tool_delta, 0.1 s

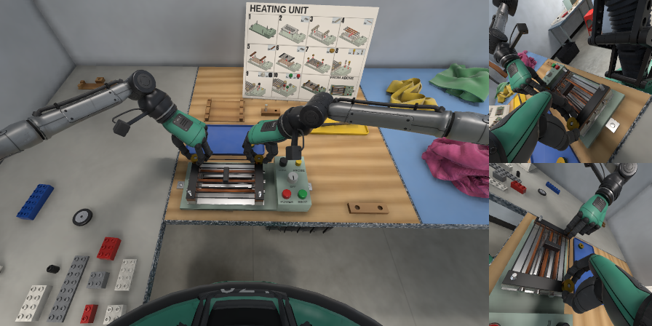R 42 497 360, 1 100 0, -93 0 36, 18, tips 15 31 124, 24 64 125, 6 63 124, -10 42 57, -22 41 51. L -136 496 362, 0 100 0, -93 0 36, 18, tips 15 -29 124, 24 -62 125, 6 -63 126, -10 -42 56, -22 -41 51. Base. Head 0 52. Camera 1362, 0 82 57, 100 0 0

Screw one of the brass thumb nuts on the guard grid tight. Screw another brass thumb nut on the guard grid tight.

R500501500500500537485t504526490i497486495m500492497r499501500l500500500 L500500499500500537485t500486496i499505498m500509496r500500500l500500500 B500500500
